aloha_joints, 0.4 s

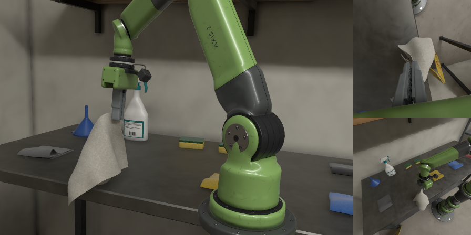R joints -61 24 93 -15 74 -52, 180 370 173, -8 4 -100, -100 0 8, 3. Camera -559 -68 344, 92 34 -18, 35 -93 4
[-1.066, 0.426, 1.632, -0.259, 1.290, -0.911, 0.03]

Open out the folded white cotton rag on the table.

[-0.957, 0.603, 1.519, -0.326, 1.200, -0.945, 0.05]
